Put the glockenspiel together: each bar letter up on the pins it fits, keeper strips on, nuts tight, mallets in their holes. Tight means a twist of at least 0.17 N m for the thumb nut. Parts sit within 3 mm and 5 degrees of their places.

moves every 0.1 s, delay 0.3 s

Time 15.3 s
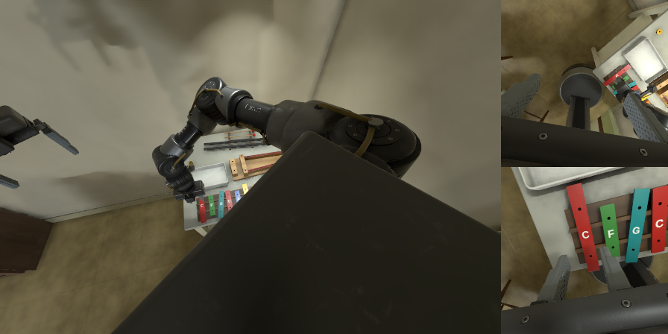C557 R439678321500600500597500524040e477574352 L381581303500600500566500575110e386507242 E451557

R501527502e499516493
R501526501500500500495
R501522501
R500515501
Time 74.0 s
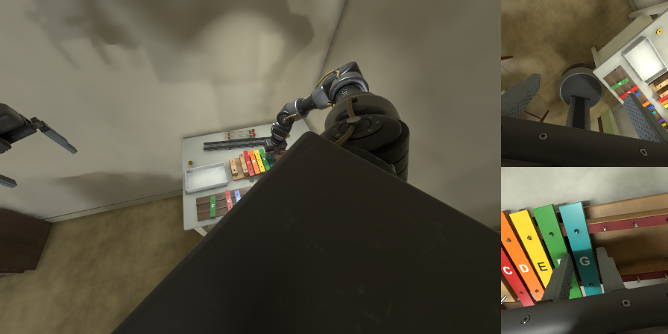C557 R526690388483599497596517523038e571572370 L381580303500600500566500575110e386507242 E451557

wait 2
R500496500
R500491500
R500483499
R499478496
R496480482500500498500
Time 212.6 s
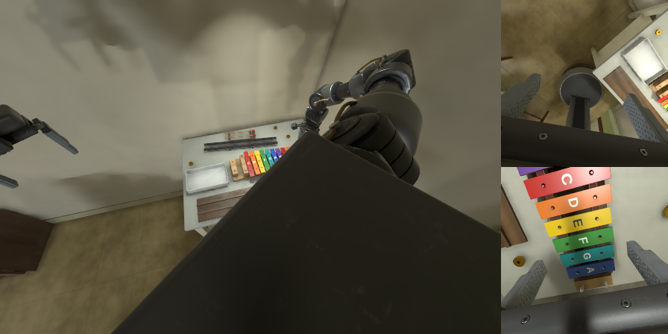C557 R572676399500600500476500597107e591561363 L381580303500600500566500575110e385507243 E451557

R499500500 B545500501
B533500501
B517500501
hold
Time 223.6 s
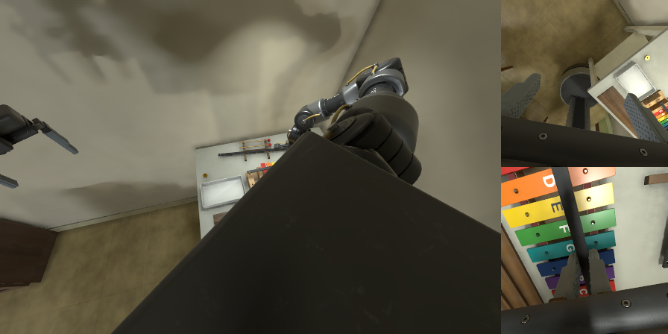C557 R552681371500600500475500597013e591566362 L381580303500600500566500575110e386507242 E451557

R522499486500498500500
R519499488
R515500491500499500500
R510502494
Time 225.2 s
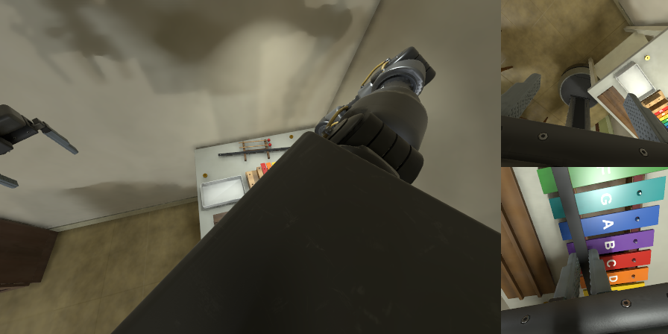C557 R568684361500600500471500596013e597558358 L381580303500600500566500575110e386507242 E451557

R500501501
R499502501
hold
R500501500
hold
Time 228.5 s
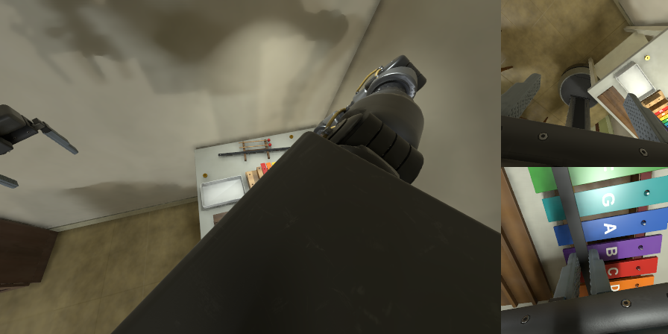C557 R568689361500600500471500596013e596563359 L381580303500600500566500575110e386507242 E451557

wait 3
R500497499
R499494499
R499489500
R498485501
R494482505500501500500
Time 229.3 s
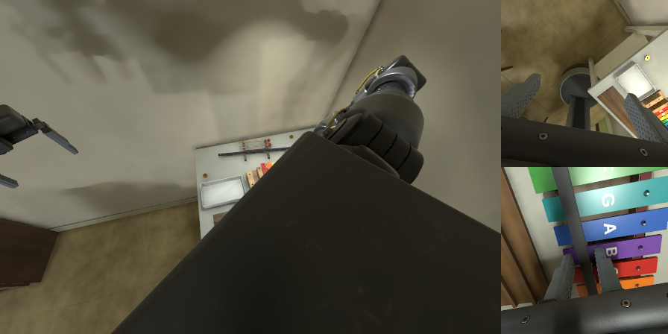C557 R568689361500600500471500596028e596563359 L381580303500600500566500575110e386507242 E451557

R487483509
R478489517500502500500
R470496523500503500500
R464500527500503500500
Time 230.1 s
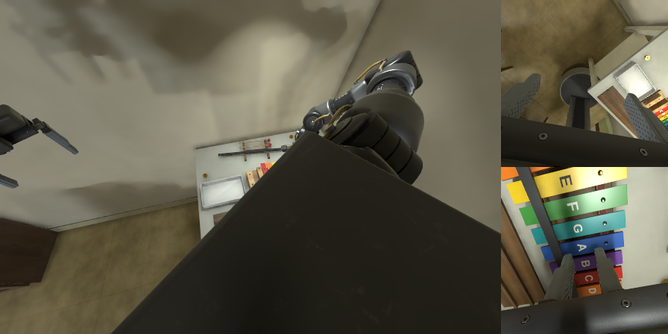C557 R556681370500600500474500597028e593562361 L381580303500600500566500575110e386507242 E451557

R459501530500503500500
R460502529501503499500
R459502529501503499500
R458501529500503500500
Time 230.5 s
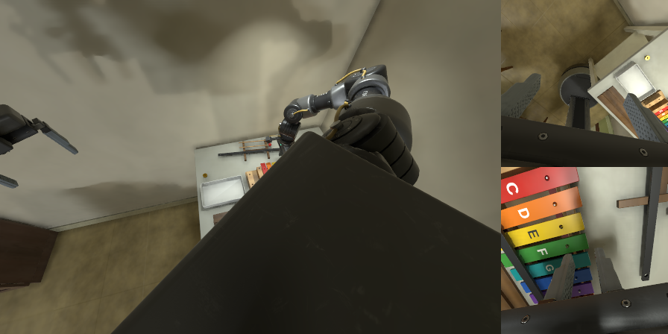C557 R539681383499600500479500598028e583572365 L381580303500600500566500575110e386507242 E451557

R459500529500503500500
R462502527501503500500
R467507525501503500500
R478516518
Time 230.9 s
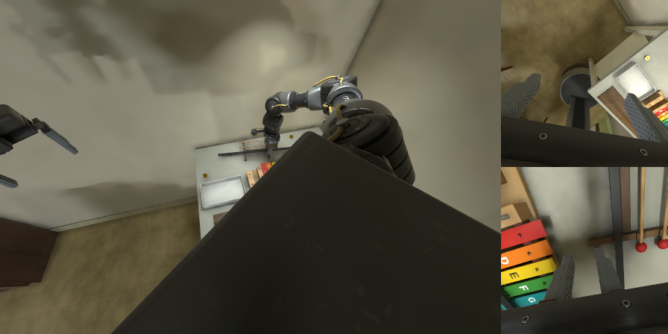C557 R522682395500600499484500599028e567580369 L381580303500600500566500575110e386507242 E451557

R489522510501501499500
R497523504
R500519500
R501514499
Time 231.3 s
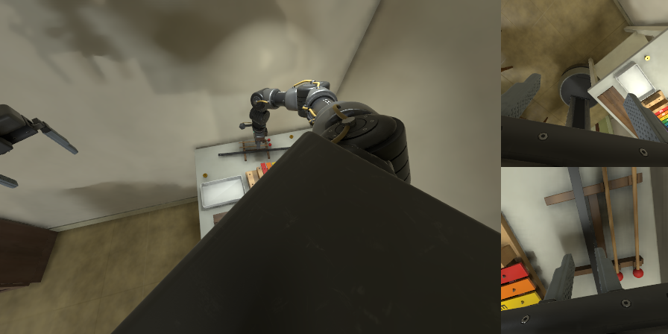C557 R509685405499600499488501599028e549585371 L381580303500600500566500575110e387507242 E451557

R500508499
hold
R500501500
hold
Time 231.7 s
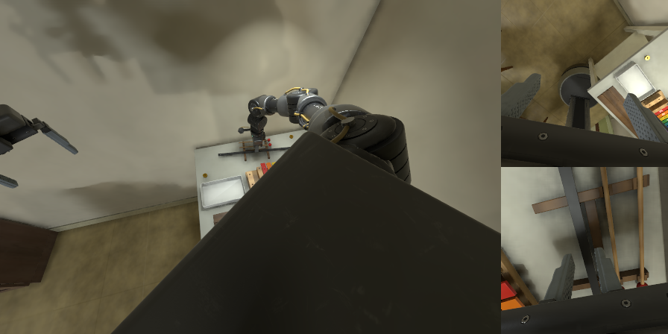C557 R508693406500600500488500599028e543590370 L381580303500600500566500575110e386507242 E451557

hold
hold
R500501500
R500503500
R500506500499500501500
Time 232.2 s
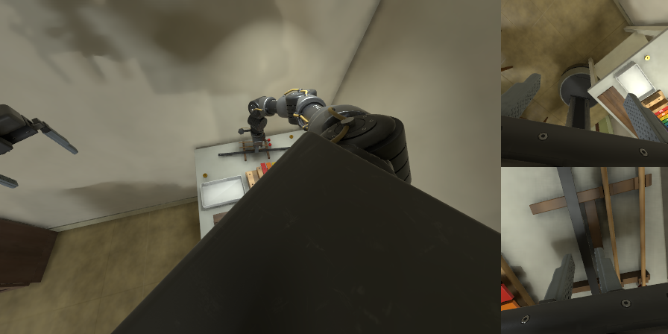C557 R508694406500600500488500599028e543590369 L381580303500600500566500575110e386507242 E451557

R501508501
R501510501
R500510500
R500507500
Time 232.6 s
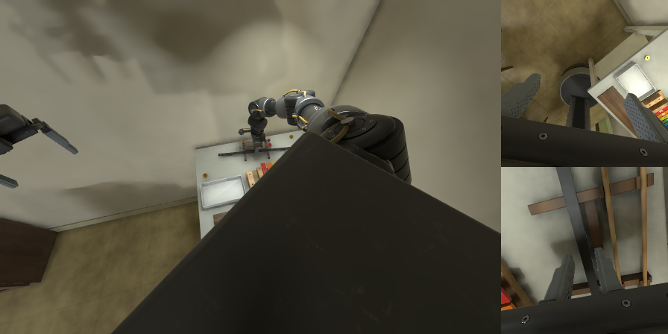C557 R508696406499600500488500599028e542591369 L381580303500600500566500575110e386507242 E451557

R500504500
R500502500
hold
hold
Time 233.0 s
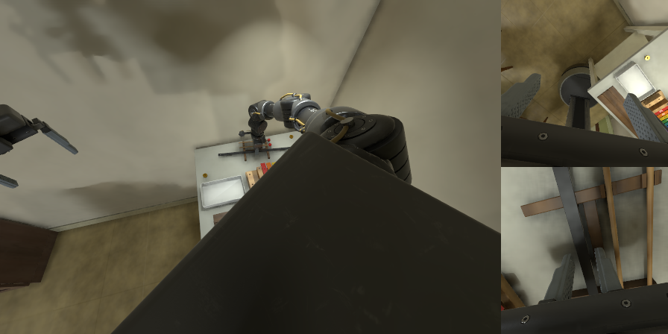C557 R508699406499600499488501599028e539593368 L381580303500600500566500575110e386507242 E451557

hold
R500499500500500500493
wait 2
R500500500500500500493
hold
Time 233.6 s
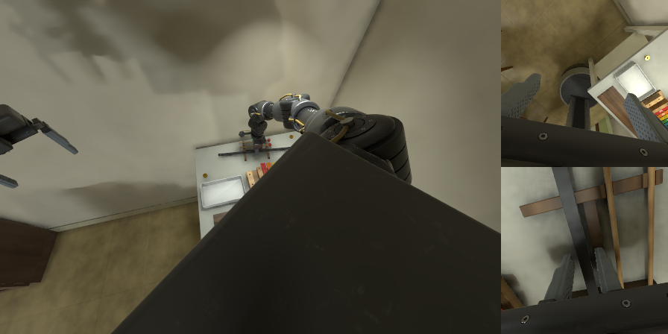C557 R508700406499600499488500599028e538594368 L381580303500600500566500575110e386507242 E451557

R500500500500500500495
hold
R500500500500500500495
hold
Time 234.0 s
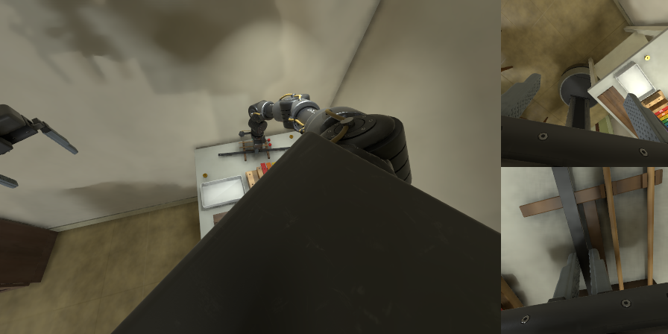C557 R508700406499600499488500599014e538594368 L381580303500600500566500575110e386507242 E451557

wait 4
R500499499
R500498499
R500497500
R500496500
R500496500
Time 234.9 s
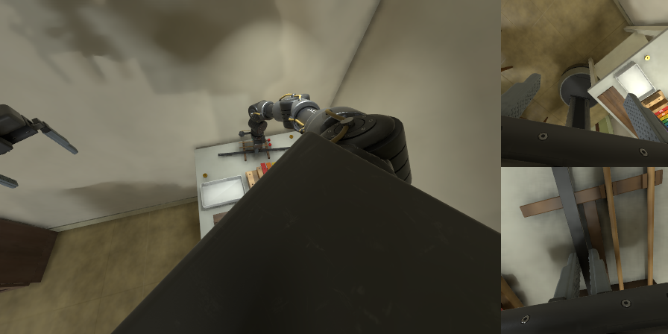C557 R508700406499600499488501599013e538594368 L381580303500600500566500575110e386507242 E451557

R500495500
R500495500
R500494500
R500494499
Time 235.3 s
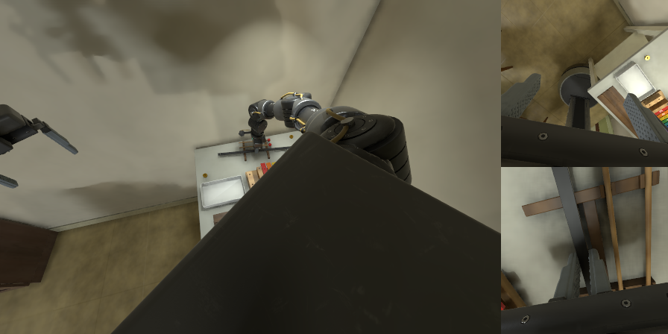C557 R508698406499600499488500599013e539593368 L381580303500600500566500575110e386507242 E451557

R500493500
R500492500
R500488500
R500485499
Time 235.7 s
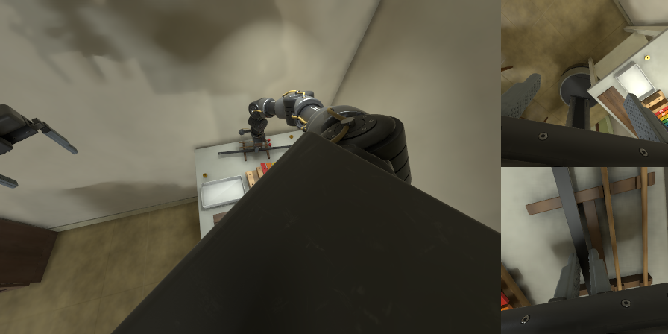C557 R508696406499600499488500599013e541592369 L381580303500600500566500575110e386507242 E451557

R500482499
R501480499
R504478497
R509477495
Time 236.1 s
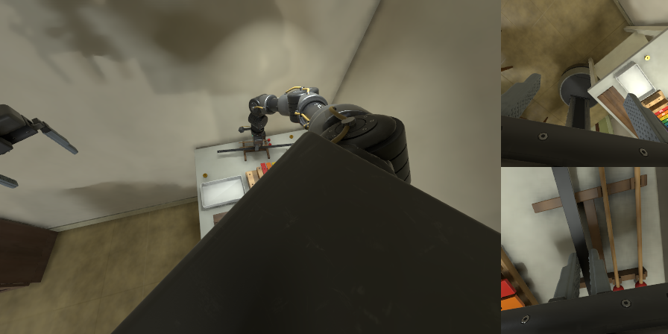C557 R508691406499600500488500599013e544589370 L381580303500600500566500575110e386507242 E451557

R517484491
R525492487500499500500
R530498484
R530499485
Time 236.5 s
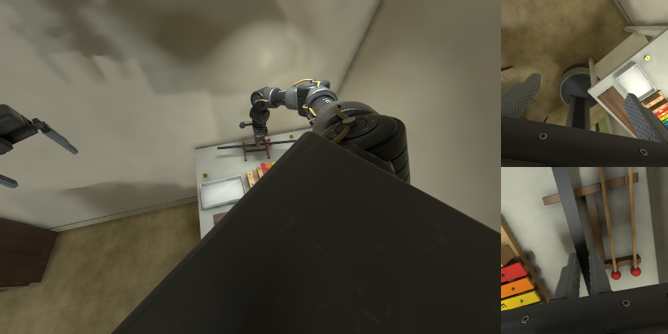C557 R510682405499600500488500599013e551584371 L381580303500600500566500575110e386507242 E451557

R530500485
R529500485500499500500
R530500485
R531499485500499500500
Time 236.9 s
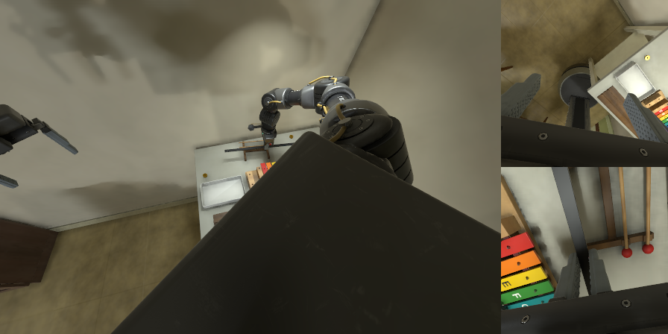C557 R522681399499600500487500599013e564580370 L381580303500600500566500575110e386507242 E451557

R531498485499499500500
R530498485
R529499485500499500500
R529499485
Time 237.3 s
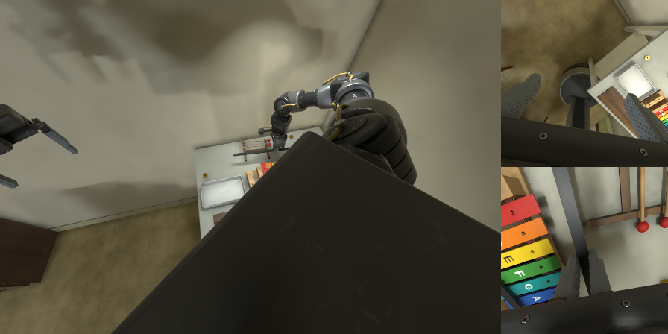C557 R535681393500600500486500599013e576576367 L381580303500600500566500575110e386507242 E451557

R530499485500499500500
R530500485
R528501486500499500500
R525500487
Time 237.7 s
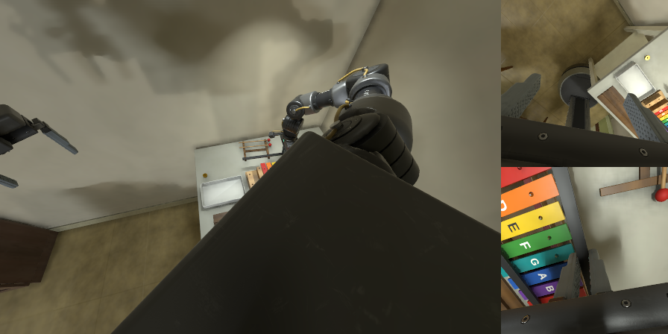C557 R547681387500600500485500599013e585570364 L381580303500600500566500575110e386507242 E451557

R522500488500499500500
R519500490
R515501492
R511503494
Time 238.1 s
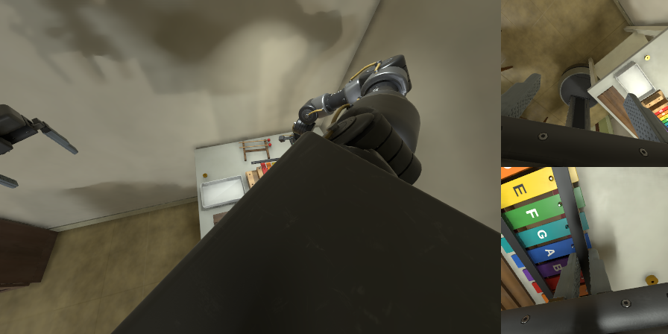C557 R558681381500600500483500599013e591564362 L381580303500600500566500575110e386507242 E451557

R506504497
R503504499
R501503499
R500502500
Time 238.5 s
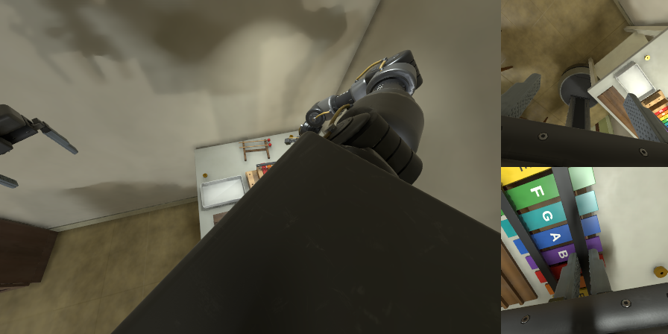C557 R564682378500600500483500598013e594561360 L381580303500600500566500575110e386507242 E451557

R499502500
R500502500
hold
R500501499
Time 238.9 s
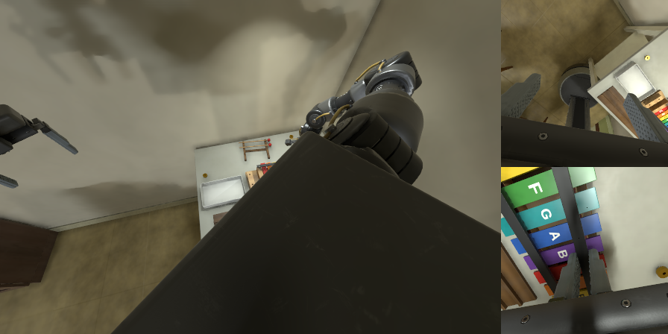C557 R564683378500600500483500599013e594562360 L381580303500600500566500575110e386507242 E451557

hold
hold
R500500500
hold
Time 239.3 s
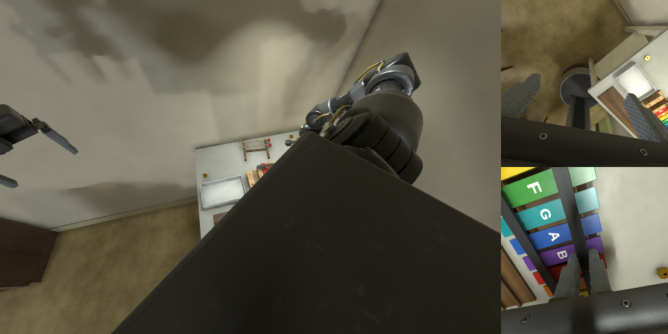C557 R564684378500600500483500599013e594562360 L381580303500600500566500575110e386507242 E451557

hold
hold
R500500500500499500500
R499501501
R499502501
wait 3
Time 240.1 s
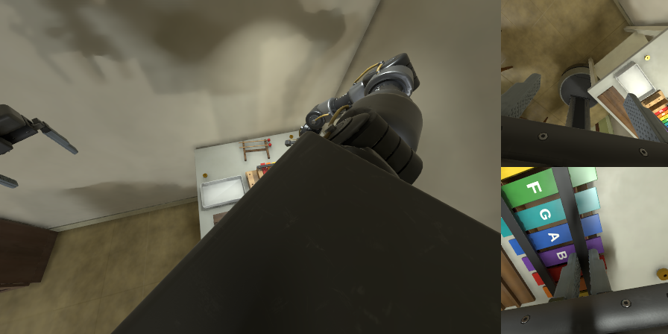C557 R564684378500600500482500598013e594563360 L381580303500600500566500575110e386507242 E451557

R501501500
R501502501
hold
R500502500
R500502500
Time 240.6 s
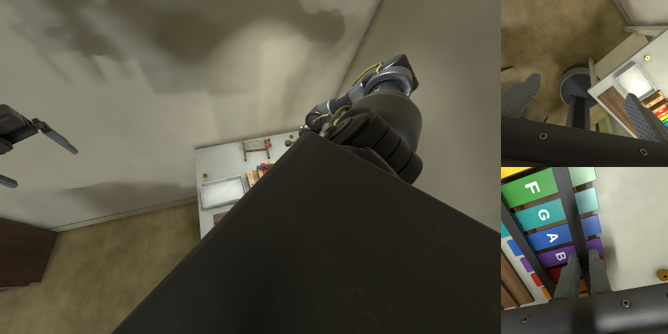C557 R564685378500600500482500598013e594563360 L381580303500600500566500575110e386507242 E451557

R500502500
R500502500
R500502500
hold
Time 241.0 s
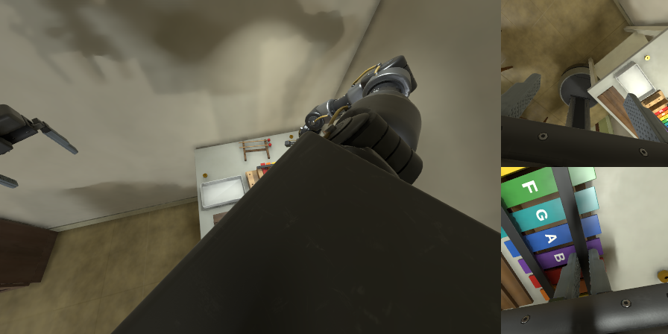C557 R564686379500600500482500598013e593564360 L381580303500600500566500575110e386507242 E451557

hold
R500500499
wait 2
R500501499
R500502499
R500502499
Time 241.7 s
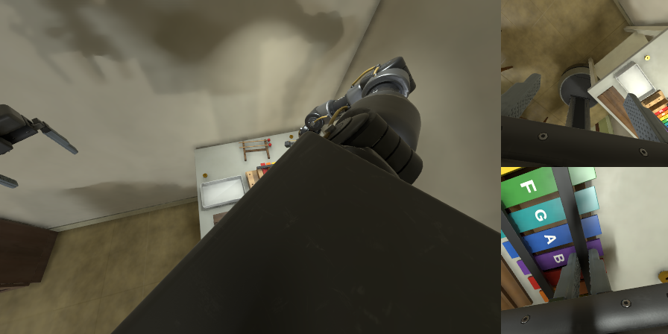C557 R564687379500600500482500598013e593565360 L381580303500600500566500575110e386507242 E451557

R499502500
R499503500
R500503499
R500502499
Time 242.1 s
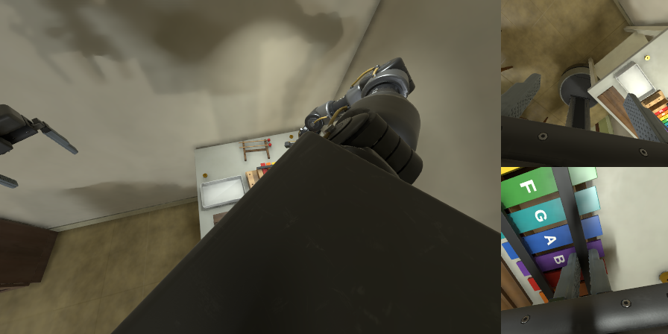C557 R564688378500600500482500598013e593565360 L381580303500600500566500575110e386507242 E451557

R500502500
R500501500
hold
hold
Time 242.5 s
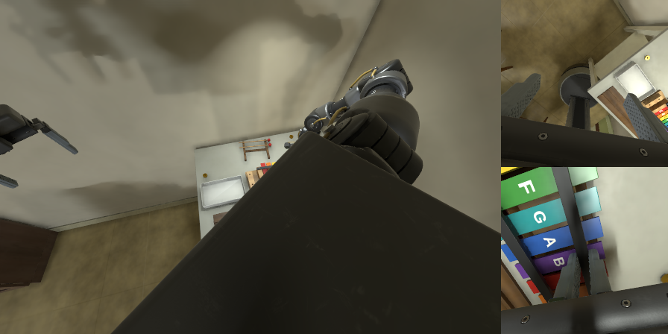C557 R564689378500600500482500598013e592566360 L381580303500600500566500575110e386507242 E451557

R500500500500500500523
hold
hold
hold
hold
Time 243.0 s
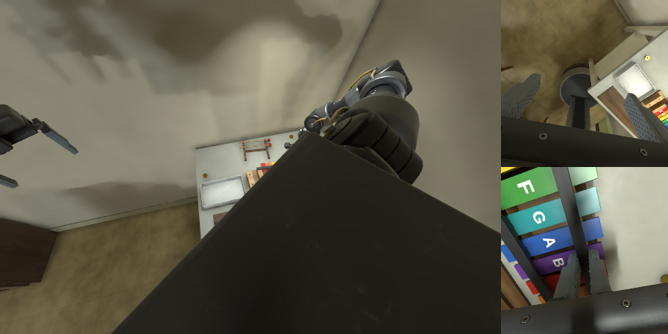C557 R564689378499600500482500598014e592567360 L381580303500600500566500575110e386507242 E451557

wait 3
R500496499
R500491500
R500484501
R501479504
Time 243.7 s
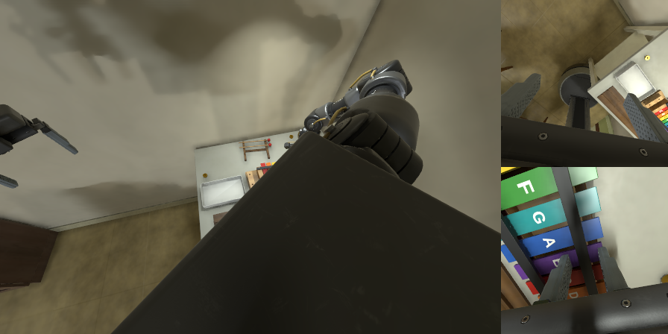C557 R564689378499600500482500598036e592567360 L381580303500600500566500575110e386507242 E451557

R508483515500501500500
R516491527
R522498538500501500500
R524500543500501500500
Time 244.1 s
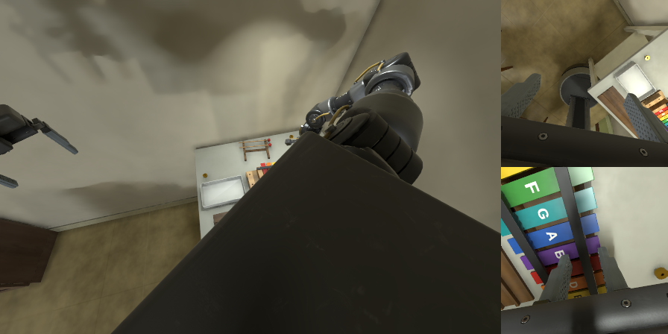C557 R564682380499600500482500598036e594562360 L381580303500600500566500575110e386507242 E451557

R524501543
R522501540500501500500
R519501532
R515501525500501499500
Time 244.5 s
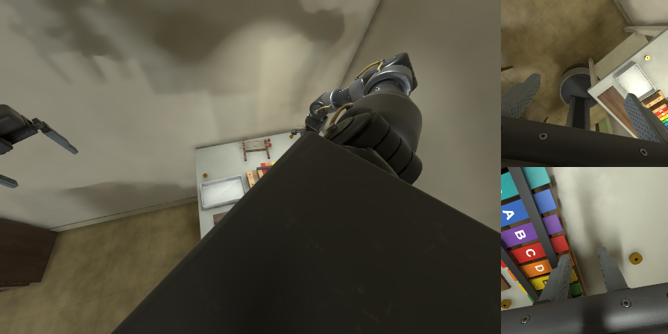C557 R573681395499600500484500599036e593562361 L381580303500600500566500575110e386507242 E451557

R511501517
R506500510501501500500
R504500504
hold
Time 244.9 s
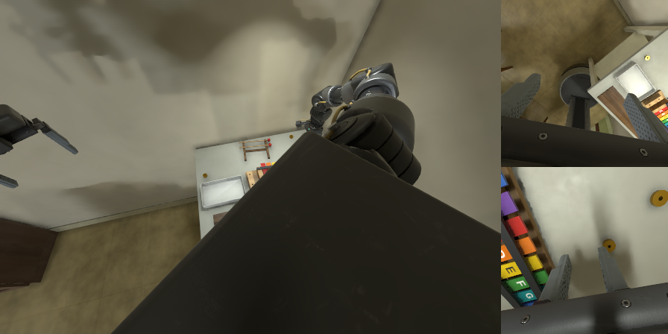C557 R581682408500600499485501599036e588569363 L381580303500600500566500575110e386507242 E451557

hold
hold
hold
R500499500 L500501500
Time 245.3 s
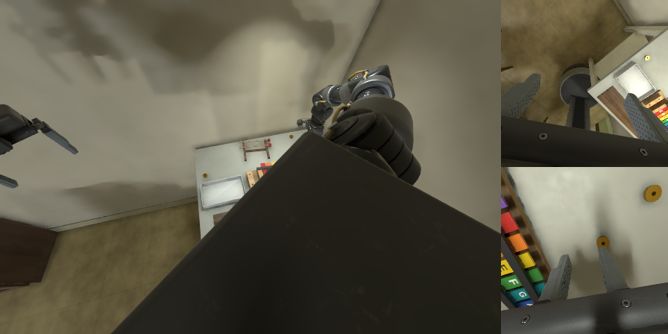C557 R582682410499600500486500599036e587571363 L381580303500600500566500575110e386507242 E451557

L500503500
Re501499501 L500505499e500506500
Re503500501 L500508499e500509500
Re505502500 L499511500e501512500
R500498500e507503499 L500514500e501514500
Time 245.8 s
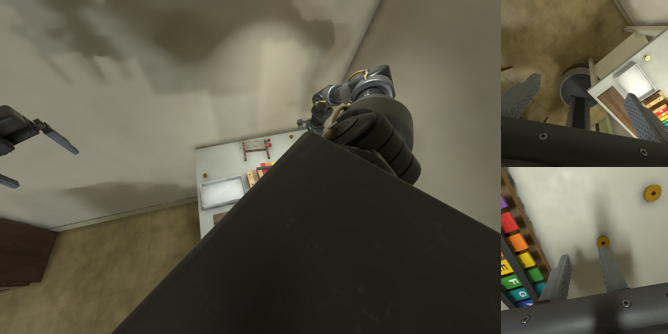C557 R582682410500600500486500599036e587570363 L381581303500600500566500575110e386507242 E451557

Re507504499 L500517500e501517500
Re507505498 L500518499e500519500
Re507506498 L500519499e500520500
Re507507498 L500521499e499522499
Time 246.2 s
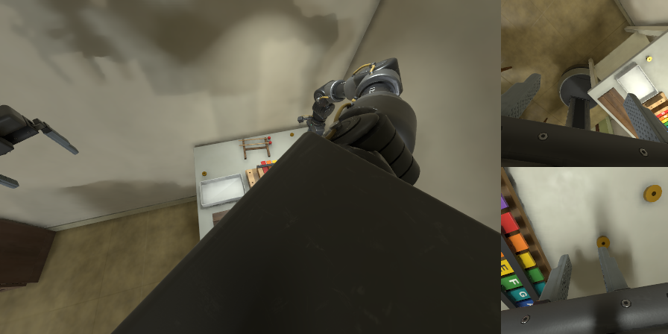C557 R582676410500600500486500599036e589565363 L381580303500600500566500575110e386506242 E451557

Re507507498 L500522500e500522500
Re506508497 L500522500e500521500
Re506508497 L500523500e500521500
Re506508497 L500522500e500521500
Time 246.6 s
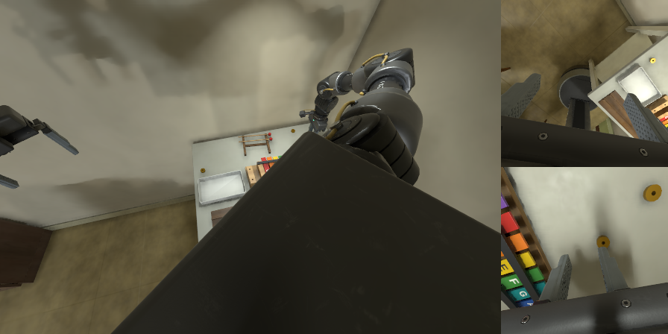C557 R582668410500600500486500599036e592559362 L381581302500600500566500575110e386506242 E451557

R500500500e505509497 L499520499e500521500
Re505511497 L500518499e501520500
Re505510497 L500517500e501518500
Re504509497 L500514500e501515500
